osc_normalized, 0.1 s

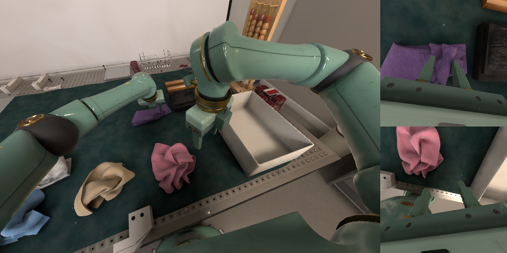R 367 -107 1000, 0 0 -100, 55 -83 0, 59. L 714 43 851, 47 -5 -88, 0 -100 6, 36. Base. Camera 175 -17 1290, 63 -15 -76, -22 -97 0

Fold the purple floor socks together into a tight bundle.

[0.000, 0.000, 0.000, 0.000, 0.000, 0.000, -0.07, -0.010, 0.011, 0.051, 0.003, 0.010, 0.000, 0.26, 0.000, 0.000, 0.000]
